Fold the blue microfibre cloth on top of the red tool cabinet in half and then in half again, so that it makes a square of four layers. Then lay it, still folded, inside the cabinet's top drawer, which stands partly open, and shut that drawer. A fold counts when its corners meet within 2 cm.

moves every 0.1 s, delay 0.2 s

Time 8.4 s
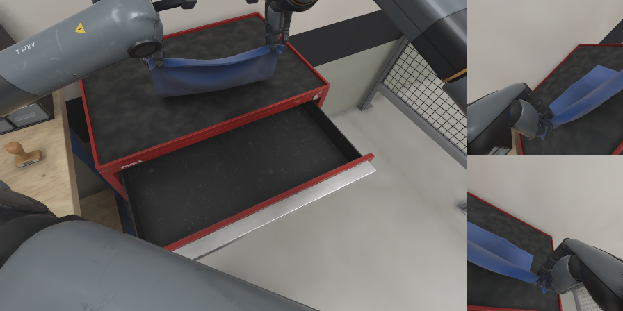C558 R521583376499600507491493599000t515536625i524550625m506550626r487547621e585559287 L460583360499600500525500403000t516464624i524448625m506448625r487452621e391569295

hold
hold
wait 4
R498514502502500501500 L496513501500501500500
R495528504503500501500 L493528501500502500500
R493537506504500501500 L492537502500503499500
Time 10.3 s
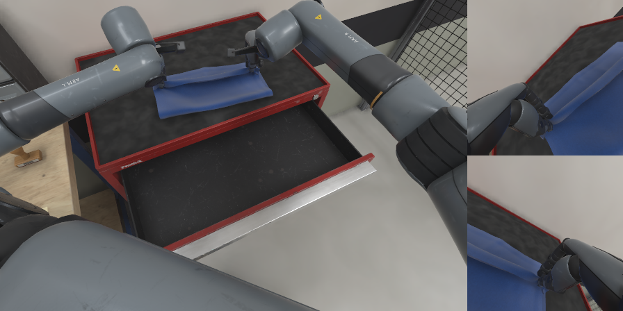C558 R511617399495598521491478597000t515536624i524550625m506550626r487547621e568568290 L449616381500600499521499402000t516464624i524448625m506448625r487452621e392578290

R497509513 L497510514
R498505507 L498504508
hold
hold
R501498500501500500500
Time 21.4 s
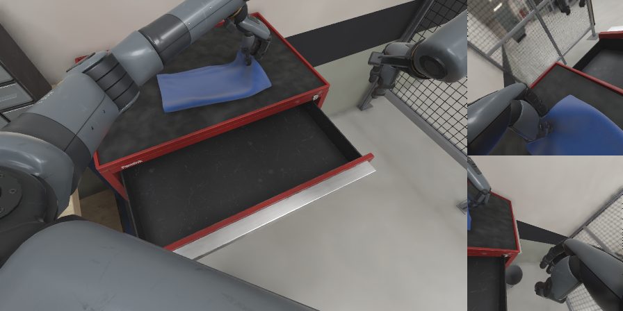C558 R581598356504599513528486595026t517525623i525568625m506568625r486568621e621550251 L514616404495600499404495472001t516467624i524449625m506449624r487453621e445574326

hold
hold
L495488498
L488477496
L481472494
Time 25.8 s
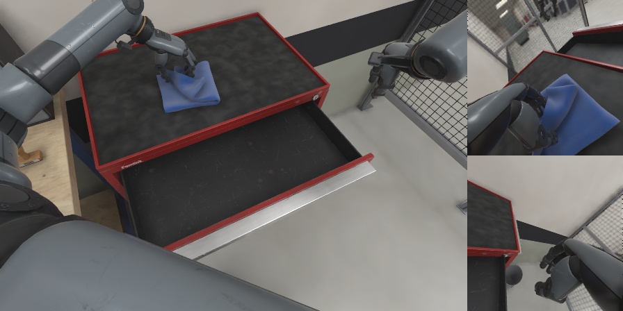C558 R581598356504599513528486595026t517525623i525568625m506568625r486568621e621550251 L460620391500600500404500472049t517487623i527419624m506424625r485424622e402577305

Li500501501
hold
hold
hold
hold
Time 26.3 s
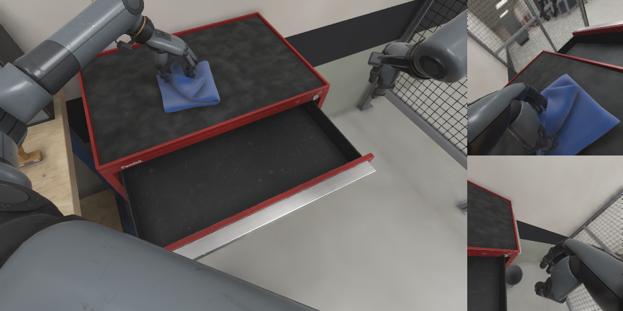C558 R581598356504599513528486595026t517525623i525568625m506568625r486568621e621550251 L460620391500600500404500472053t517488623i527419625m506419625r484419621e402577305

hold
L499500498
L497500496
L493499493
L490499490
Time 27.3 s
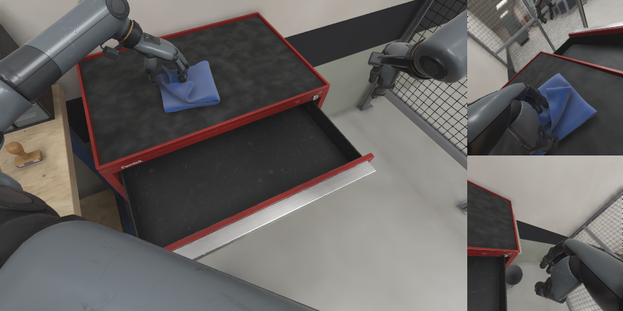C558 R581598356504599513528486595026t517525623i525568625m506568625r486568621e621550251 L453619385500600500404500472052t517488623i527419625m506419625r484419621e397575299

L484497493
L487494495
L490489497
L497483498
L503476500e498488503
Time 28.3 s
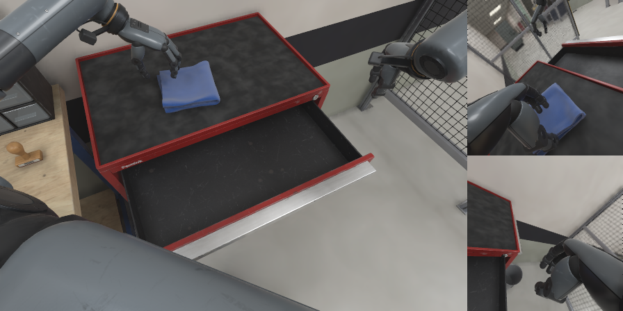C558 R581598356504599514528486595026t517525623i525568625m506568625r486568621e621550251 L453608379500600500401500483053t517488623i527419625m506419625r484419621e393569297

L545497491500517500500
L540501493500516500500
L535507497500515500500
L528512501500513499500
L521514504500510499500
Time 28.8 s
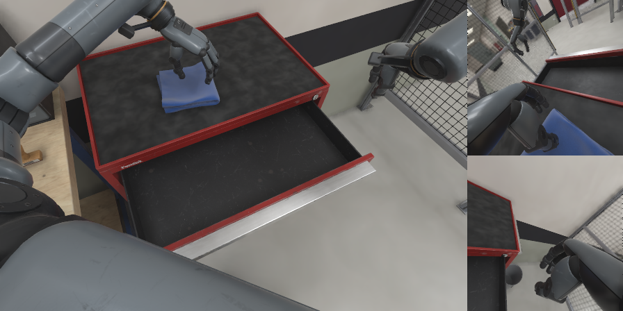C558 R581598356504599513528486595026t517525623i525568625m506568625r486568621e621550251 L477607375499600500401499515052t517488623i527419625m506419625r484419621e404574308

L513511503500506500500
L505505501500503500500
hold
hold
hold
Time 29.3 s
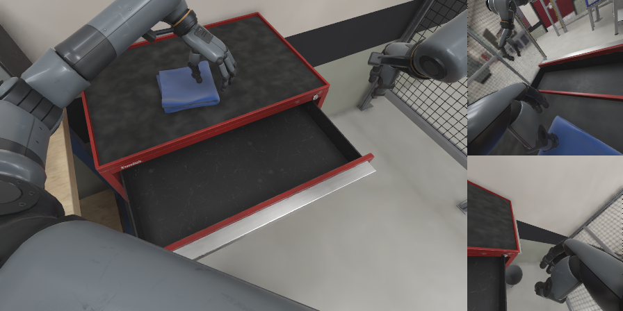C558 R581598356504599513528486595026t517525623i525568625m506568625r486568621e621550251 L485613376500600500404500528052t517488623i527419625m506419625r484419621e414577314

hold
L501501500
L502508501
L503515502
L504519502
L504520502
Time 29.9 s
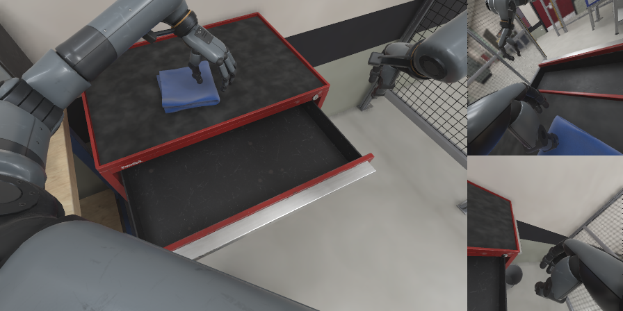C558 R581598356504599513528486595026t517525623i525568625m506568625r486568621e621550251 L485614377500600500404500528052t517488623i527419625m506419625r484419621e414578314

L503519501
L501516500
L500511500
L500506500
hold
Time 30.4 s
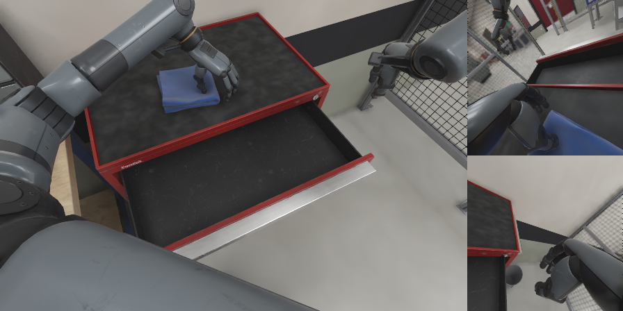C558 R581598356504599513528486595026t517525623i525568625m506568625r486568621e621550251 L487624377500600500404500528053t517488623i527419625m506419625r484419621e417581314

L500503500
hold
Lt500499501
Lt500498501
hold
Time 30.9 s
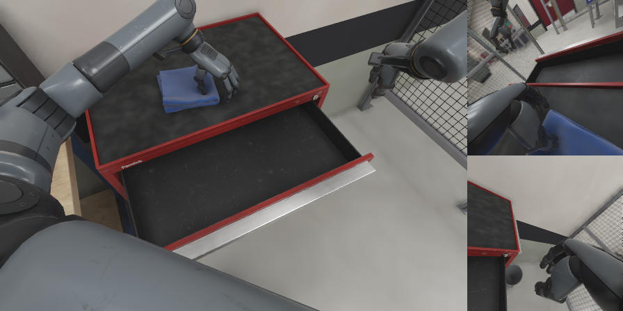C558 R581598356504599513528486595026t517525623i525568625m506568625r486568621e621550251 L487624378500600500404500528053t517488623i527419625m506419625r484419621e417582314

Lt500496500i500503500m500503500r500504500
Li500505500m500505500r500505500
Lt500496500i500505500m500505500r500505500
L500502500t500496500i499505500m500505500r500505500
Lt500496500i499506500m500505500r500505500
Lt500495500i499506500m500505500r500506500
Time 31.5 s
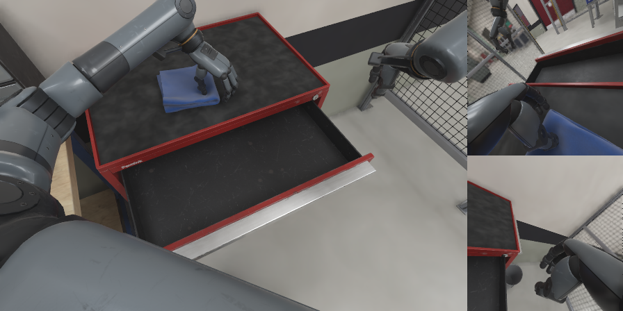C558 R581598356504599514528486595026t517525623i525568625m506568625r486568621e621550251 L487624378499600500404499528047t517487624i526424625m506424625r485424621e417582314

Li499506500m500505500r501506500
Lt500495500i499506500m500505500r500506500
Lt500494500i499506500m500505500r501506500
L500502500t500493500i499507500m500505500r501506500
Lt500493500i499507500m500505500r501506500
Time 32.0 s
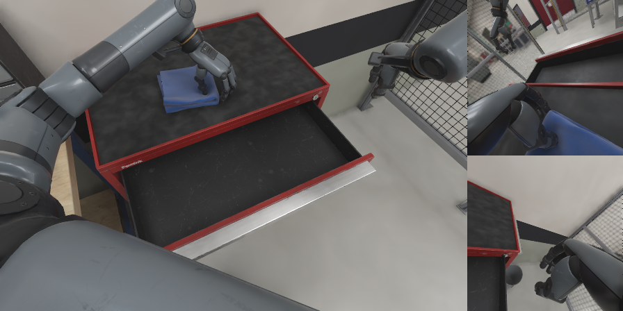C558 R581598356504599514528486595026t517525623i525568625m506568625r486568621e621550251 L487624378500600500404499528037t517485624i525433625m506432625r486433621e417582314

Lt500492499i499507499m500505500r501506500
Lt500491499i499507499m500505500r501506500
Lt501491500i499506500m500505500r501506500
Lt501493500i500505500m500505500r501506500
Lt501492500i499505500m500505500r501506499
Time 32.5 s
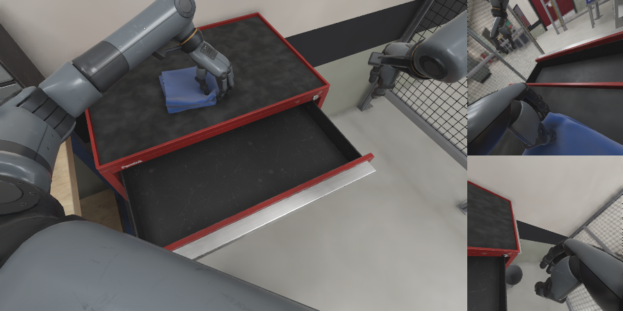C558 R581598356504599513528486595026t517525623i525568625m506568625r486568621e621550251 L487624378500600500404500528021t516478624i524443625m506439625r486442621e417582314

Lt501491499i499506499m500506499r501506499
Lt500495499i499506499m500506500r501506500
Li499506499m500505500
L501502499m500505500
Lt501494499i500502499m500501499
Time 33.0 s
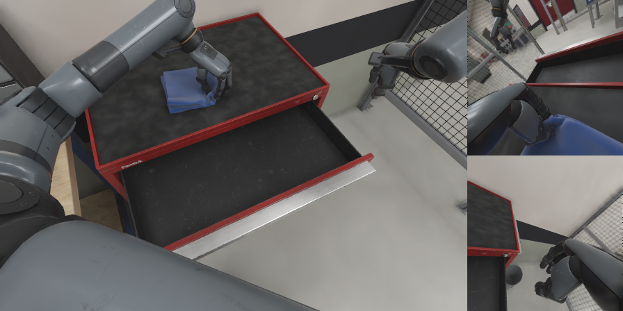C558 R581598356504599513528486595026t517525623i525568625m506568625r486568621e621550251 L487624378500600500404500528010t516474624i524448625m506447625r487451621e417582314

Lt501484497i500506498m500503498
Lt502476494i499509496m500505497
Lt503472492i499512495m500507497
hold
Lt503475492
L500503500t503474492i499514494m500507497
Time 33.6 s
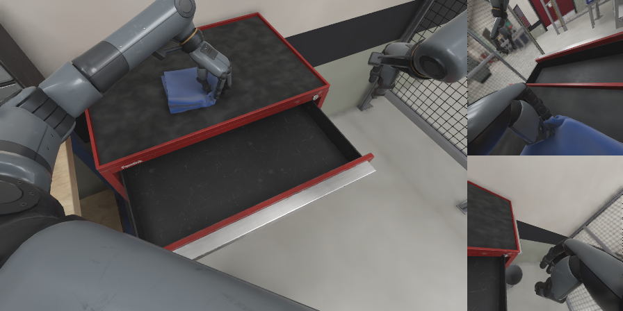C558 R581598356504599513528486595026t517525623i525568625m506568625r486568621e621550251 L487624378500600500404500528005t516471624i524450625m506449625r487452621e417582314

Lm500508497
hold
L500499500t503473491m500508496
L500492500
L500485500
L500474500
L500466500
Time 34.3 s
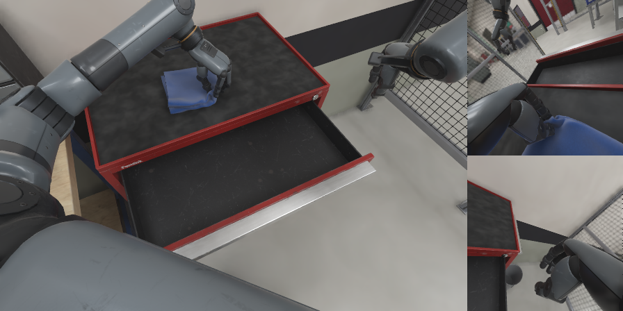C558 R581598356504599513528486595026t517525623i525568625m506568625r486568621e621550251 L487622378500600500404500528005t516471624i524450625m506450625r487453621e417581314

L500462499
L501462498
L502461498
L502463497
L502464496
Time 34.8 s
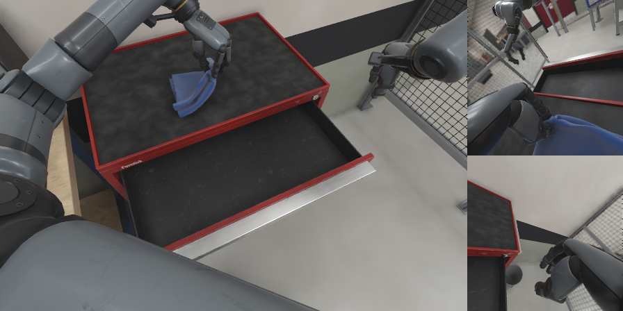C558 R581598356504599513528486595026t517525623i525568625m506568625r486568621e621550251 L487603377500600500404500528005t516471624i524450625m506450625r487453621e416575316

L502467496
L502471496
L501477497
L501487499
hold
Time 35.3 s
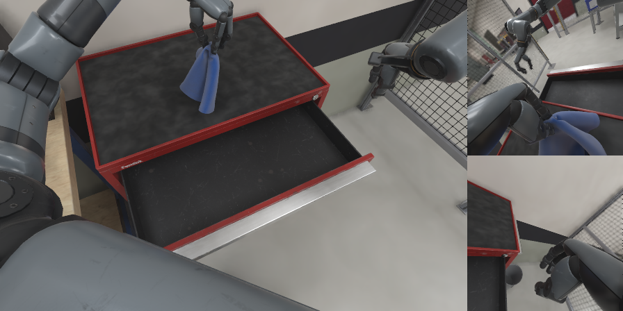C558 R581598356504599513528486595026t517525623i525568625m506568625r486568621e621550251 L488585375500600500404500528005t516471624i524450625m506450625r487453621e416569319

hold
hold
hold
hold
hold
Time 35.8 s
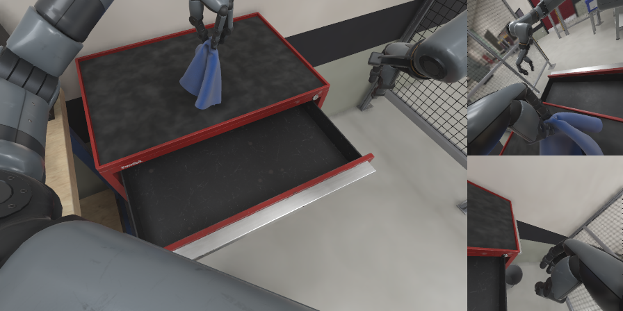C558 R581598356504599513528486595026t517525623i525568625m506568625r486568621e621550251 L488583375500600500404500528005t516471624i524450625m506450625r487453621e417568319

hold
hold
hold
hold
hold
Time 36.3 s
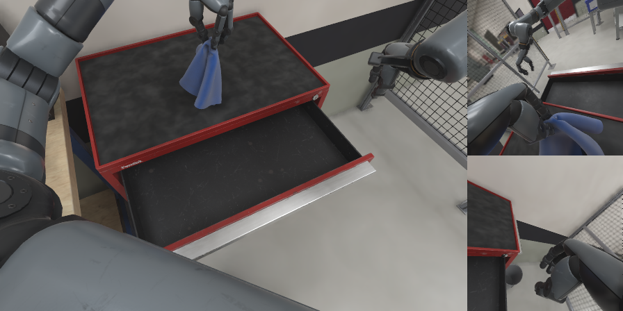C558 R581598356504599513528486595026t517525623i525568625m506568625r486568621e621550251 L488583375500600500404500528005t516471624i524450625m506450625r487453621e417568319

hold
hold
L503492488500496500500
L507485475500491500500e482497490
L509484465500488500500e477494487
L510487460500487500500e477497485
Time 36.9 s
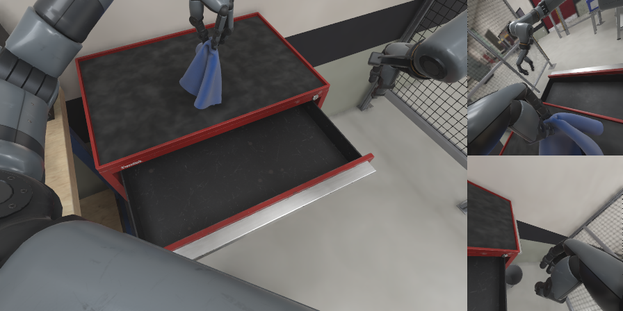C558 R581598356504599513528486595026t517525623i525568625m506568625r486568621e621550251 L489582373500600500403500526005t516471624i524450625m506450625r487453621e415568318

L511495458500487500500e478501483
L512502458500487499500e479500482
L512505458499487499500
L512506458499488500500
L511513462499489500500
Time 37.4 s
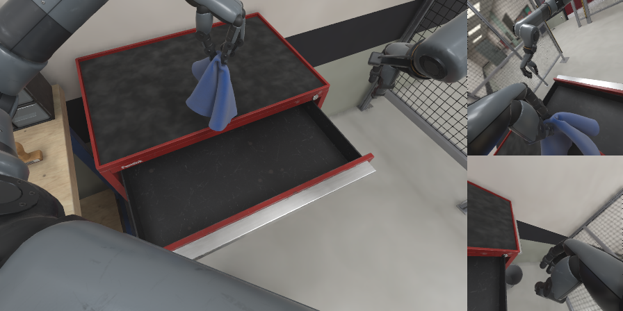C558 R581598356504599513528486595026t517525623i525568625m506568625r486568621e621550251 L495578352500600501400500502004t515471624i524450625m506450625r487453621e403567310

L509523468500491499500
L506533479
L504540488
L506543495
L512542498500501500500
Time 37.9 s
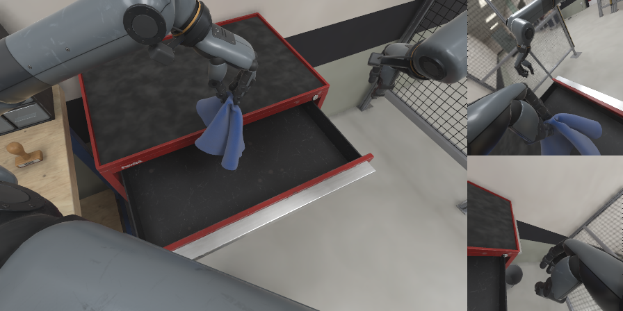C558 R581598356504599513528486595026t517525623i525568625m506568625r486568621e621550251 L500589334500600500401500484004t514471624i524451625m506450625r487453621e396568302

L519539501500503500500
L525535504500504500500
L529534505500504500500
L530533506501504500500
L531533505501504500500
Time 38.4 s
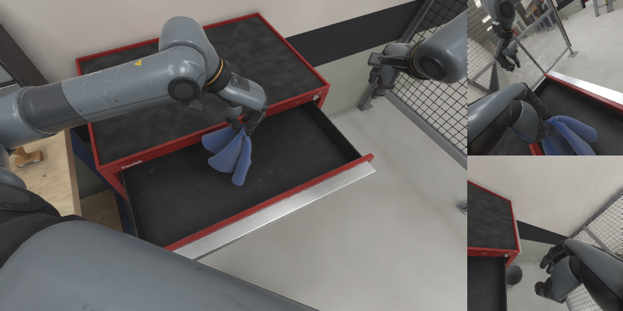C558 R581598356504599513528486595026t517525623i525568625m506568625r486568621e621550251 L508611333500600499401500488004t515471624i524451625m506450625r487453621e401579302

L531532505500504500500
L531531505500504500500
L531530505501504499500
L532531505501503499500
L532530505501503500500
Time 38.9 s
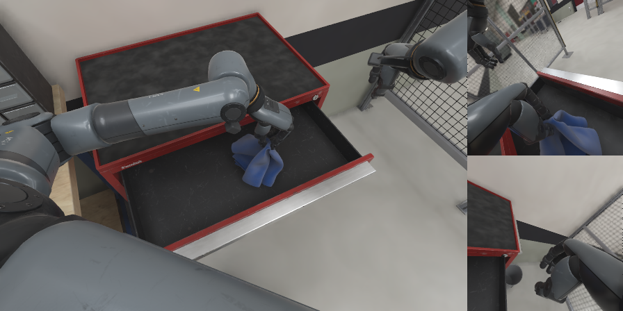C558 R581598356504599513528486595026t517525623i525568625m506568625r486568621e621550251 L525628336499600499400499496004t515471624i524451625m506450625r487453621e417590308

L532526505501505500500
L532523504500506500500
L530518504500506499500
L525514503501505499500
L519511503501503499500
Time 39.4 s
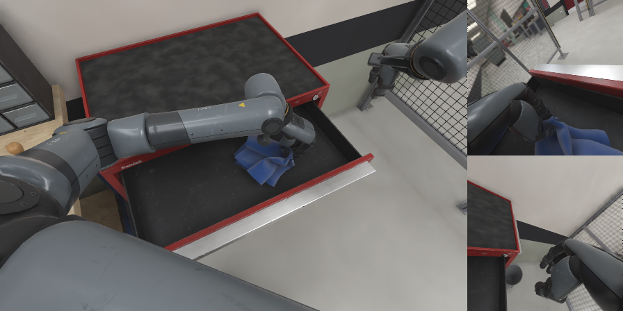C558 R581598356504599513528486595026t517525623i525568625m506568625r486568621e621550251 L542644339499600499400499504004t515471624i524450625m506450625r487453621e435596312

L514508501500502500500
L507504501
hold
hold
hold
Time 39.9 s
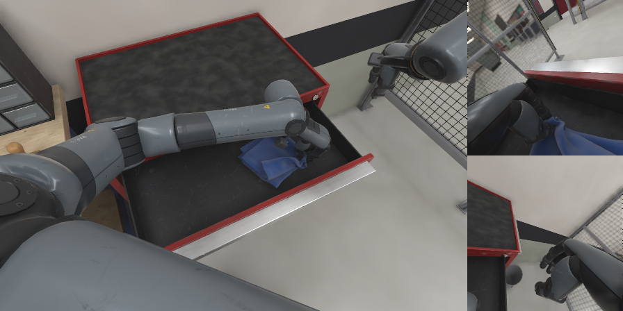C558 R581598356504599513528486595026t517525623i525568625m506568625r486568621e621550251 L552649340500600499401500510004t516471624i524450625m506450625r487453621e445597313

hold
R500498500 L500498500
R500493500e500494500 L500493500e500494501
R500487500e500487500 L500487500e500486500
R500481499e500481500 L500481500e500480500
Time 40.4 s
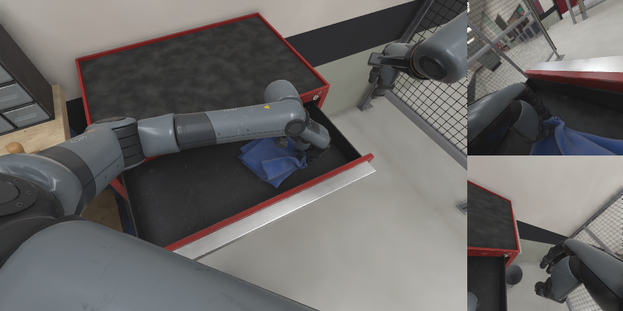C558 R581598356504599513528486595026t517525623i525568625m506568625r486568621e621550251 L552649340500600500400500510004t516471624i524450625m506450625r487453621e445597313

R500477499e500478500 L500477499e500479500
R500472499e500477500 L500473499e499478501
R500475500e500478500 L500475500e499478501
R500480500e500480501 L500479500e500479501
R500482500e500481501 L500481500e500480500
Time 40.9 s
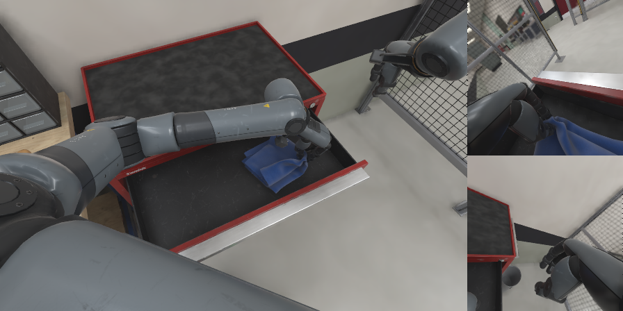C558 R581596356504599513528486595026t517525623i525568625m506568625r486568621e621550251 L552648340500600500400500510004t516471624i524450625m506450625r487453621e445596314

R500481500e500480500 L500480500e500480500
R499480500e500480501 L500479500e500480500
R500478500e500480500 L500479500e500480500
R500480500e500481500 L500481500e500481500
R500482500e500481500 L500481500e500481500
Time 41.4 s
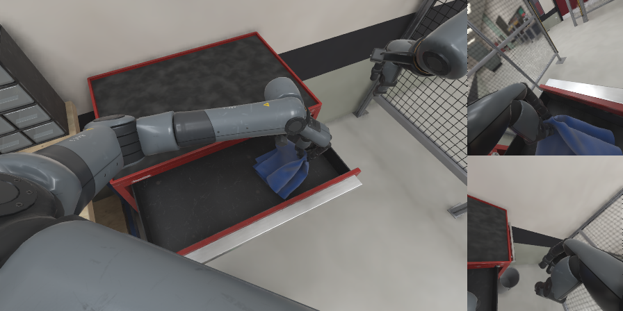C558 R581596356504599513528486595026t517525623i525568625m506568625r486568621e621550251 L552647340500600500400500510004t516471624i524450625m506450625r487453621e445596314

R500482500e500481500 L500481500e500481500
R500481500e500481500 L500481500e500481500
R500481499e500481500 L500482499e500481500
R500481499e500481500 L500481499e500481500
R500481500e500481500 L500481500e500481500
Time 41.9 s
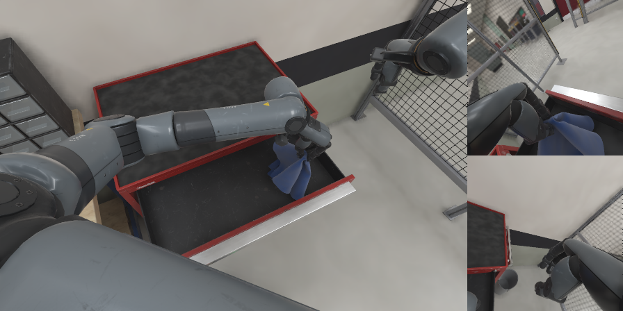C558 R581596356504599513528486595026t517525623i525568625m506568625r486568621e621549251 L552647340500600500400500510004t516471624i524450625m506450625r487453621e445596314

R500484500e500482501 L500483500e500482499
R499488500e500484500 L500487500e501483498
R499494500 Le500490499
hold
hold
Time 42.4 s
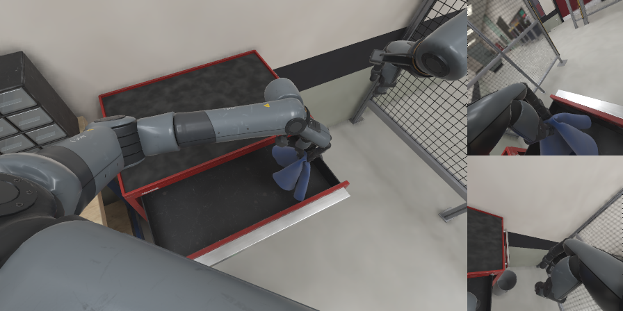C558 R581598356504599513528486595026t517525623i525568625m506568625r486568621e621550251 L552649340500600500400500510004t516471624i524450625m506450625r487453621e445597313

hold
hold
R500499499
hold
L498497500500499500500
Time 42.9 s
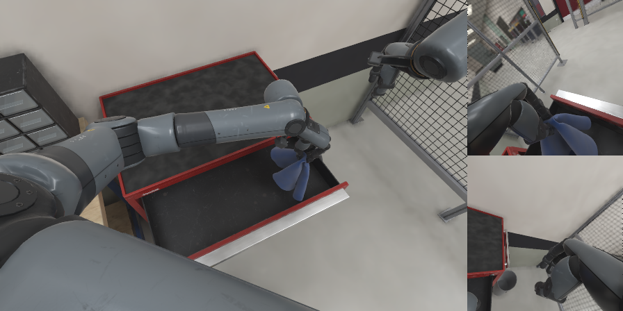C558 R581598356504599513528486595026t517525623i525568625m506568625r486568621e621550251 L552649340500600500400500510004t516471624i524450625m506450625r487453621e445597313

L491489500500494500500
L483481500500488500500
L478480499500485500500
L475482498500483500500
L473488497501483500500
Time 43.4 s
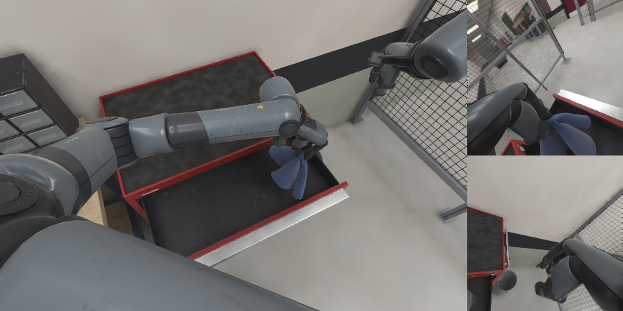C558 R581598356504599513528486595026t517525623i525568625m506568625r486568621e621550251 L548645340500600500400500501004t515471624i524450625m506450625r487453621e439597312

L471495495500484500500
L470498495500484500500
L469500495500484500500
L468500495500484501500
L468501493500484501500
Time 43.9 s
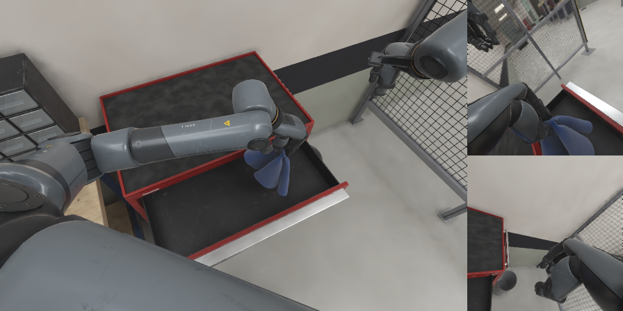C558 R581598356504599513528486595026t517525623i525568625m506568625r486568621e621550251 L533639339501600500405501469004t514471624i524451625m506449625r487453621e424600305

L467501491500487500500
L464502489500490500500
L464503487500492501500
L465504486500494501500
L468504488500495501500
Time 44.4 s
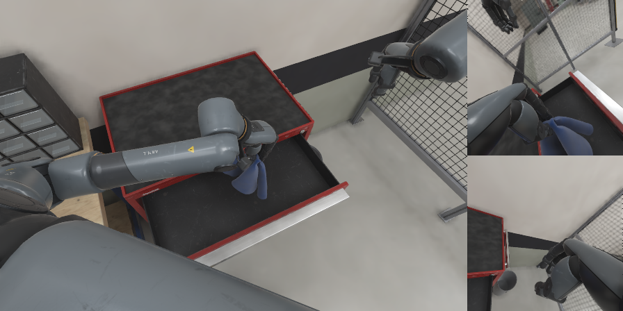C558 R581598356504599513528486595026t517525623i525568625m506568625r486568621e621550251 L515640335501600500416501446004t513470624i524451625m506449626r487453621e409600292

L472503490500495500500
L478502491500496500500
L485501493500497501500
L492501497
hold
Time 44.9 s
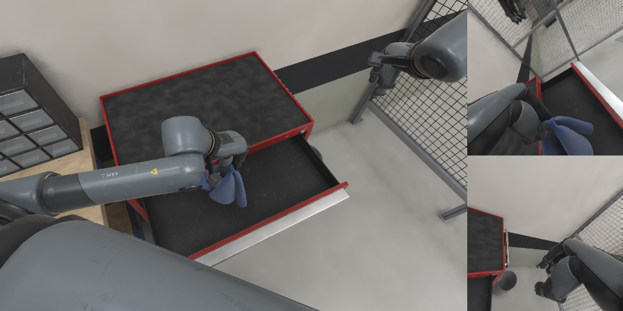C558 R581598356504599513528486595026t517525623i525568625m506568625r486568621e621550251 L499642328501600501422501437004t513470624i524451625m506449626r487453621e396595279

Lt506474492
L500500500
hold
Lm500510496
hold
